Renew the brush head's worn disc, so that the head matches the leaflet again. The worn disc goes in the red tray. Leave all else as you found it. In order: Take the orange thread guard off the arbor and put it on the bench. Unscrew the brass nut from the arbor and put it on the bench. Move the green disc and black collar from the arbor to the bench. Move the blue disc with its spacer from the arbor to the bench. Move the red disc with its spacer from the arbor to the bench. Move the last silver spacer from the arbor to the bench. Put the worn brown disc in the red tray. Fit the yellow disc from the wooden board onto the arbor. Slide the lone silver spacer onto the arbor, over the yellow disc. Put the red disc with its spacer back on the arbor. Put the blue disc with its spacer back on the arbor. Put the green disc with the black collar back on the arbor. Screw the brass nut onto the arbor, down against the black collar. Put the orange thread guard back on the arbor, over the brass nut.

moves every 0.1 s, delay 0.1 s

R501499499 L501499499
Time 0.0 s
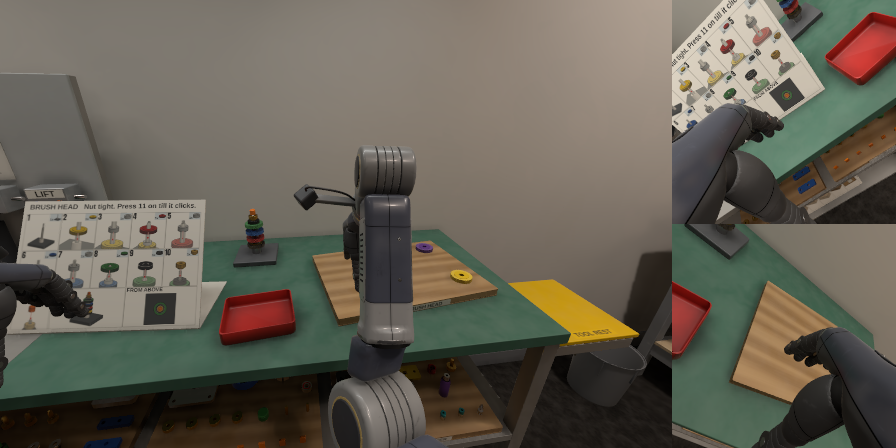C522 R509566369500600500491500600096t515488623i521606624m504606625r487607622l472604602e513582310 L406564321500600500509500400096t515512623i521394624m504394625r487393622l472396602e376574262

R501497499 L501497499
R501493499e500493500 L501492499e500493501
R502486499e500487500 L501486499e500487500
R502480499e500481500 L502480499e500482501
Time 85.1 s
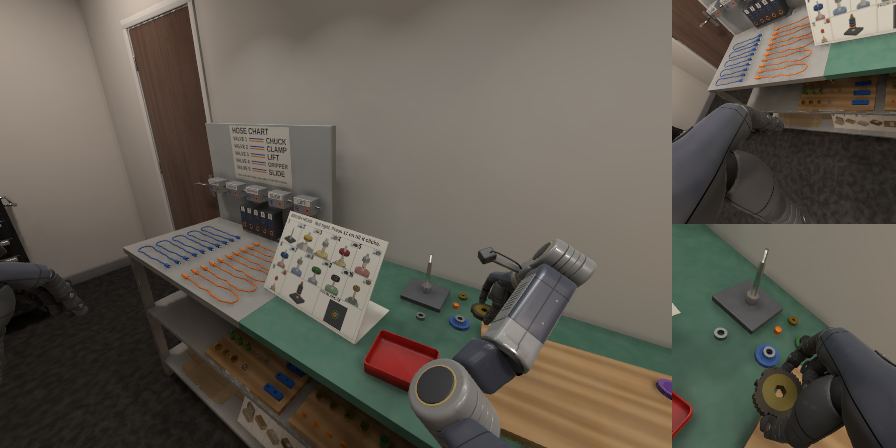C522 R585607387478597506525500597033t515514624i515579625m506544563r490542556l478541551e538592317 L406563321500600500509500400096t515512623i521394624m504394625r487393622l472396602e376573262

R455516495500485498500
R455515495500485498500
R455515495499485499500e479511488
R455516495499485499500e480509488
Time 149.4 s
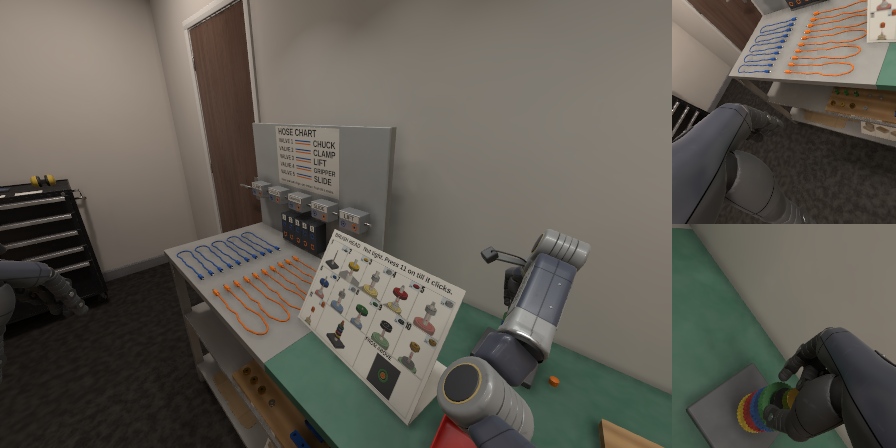C522 R607606388500600500535500594015t517526624i515569625m507544574r490541566l479539559e551592318 L406563321500600500509500400096t515512623i521394624m504394625r487393622l472396602e376573262

R525500488
R527500486t499499500
R522500501i499491499
R513499520
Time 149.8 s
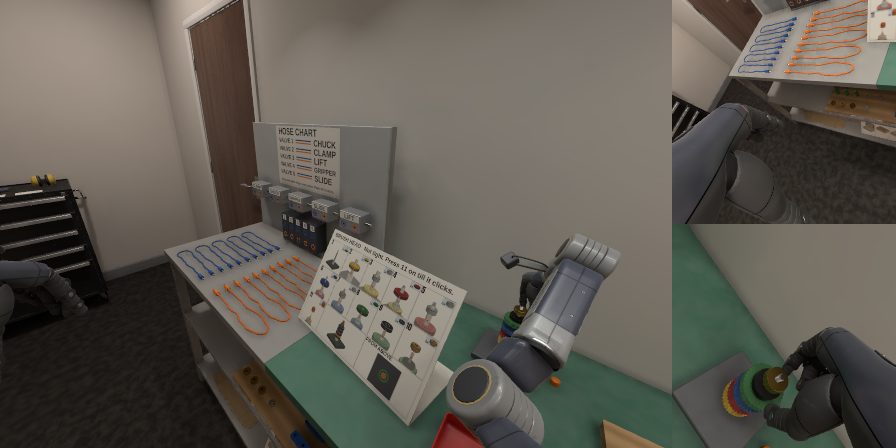C522 R616606385500600500535500594017t516525624i515571626m507544574r490541566l479539559e557590318 L406563321500600500509500400096t515512623i521394624m504394625r487393622l472396602e376573261

R497499520i500499500e503487503
R482500511
R475500510
R474499510
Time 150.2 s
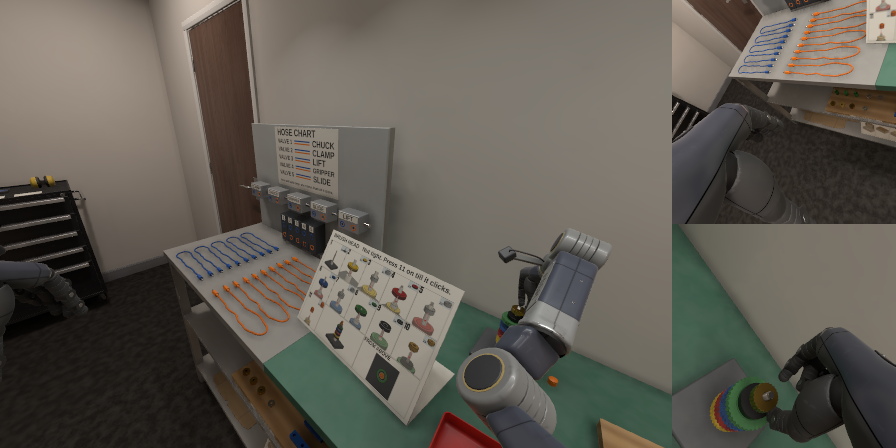C522 R614606392500600500536500593020t508521624i515569625m507544574r490541566l479539559e556587319 L406563321500600500509500400096t515512623i521394624m504394625r487393622l472396602e376573262

R477499496t510508500
R486500479t507510499
R503500479t501503500
R519499488t499500500
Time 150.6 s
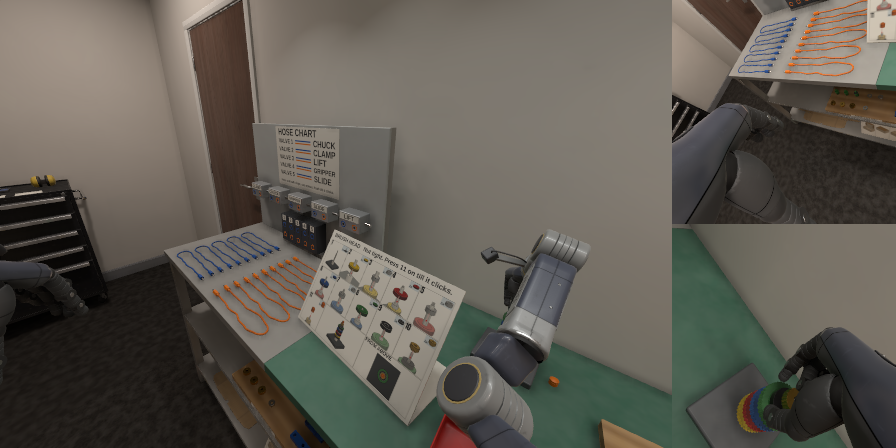C522 R607606388500600500535500594015t517526624i515569625m507544574r490541566l479539559e551592318 L406563321500600500509500400096t515512623i521394624m504394625r487393622l472396602e376573262

R525500488t498499500
R527500486
R523500501i499492499
R514499520i500493499
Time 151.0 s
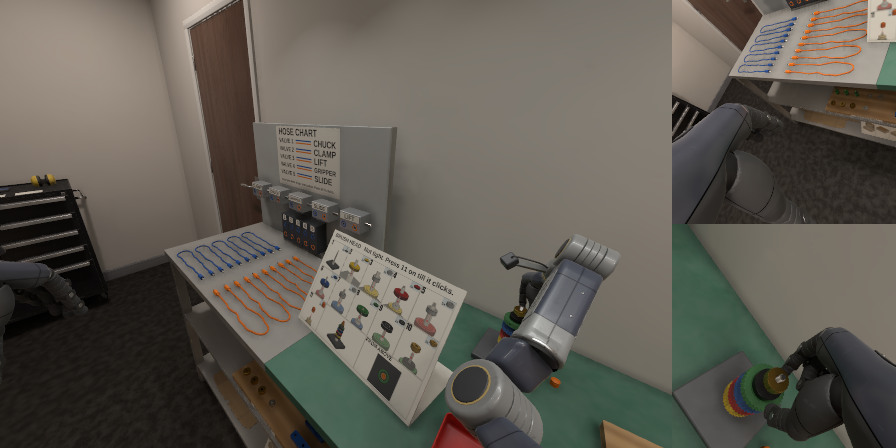C522 R616606385500600500535500594017t515525624i515571626m507544574r490541566l479539559e557590318 L406563321500600500509500400096t515512623i521394624m504394625r487393622l472396602e376573261

R497499519i500498500
R481500510i501500500
R475500510i500501500
R477499511t506502500
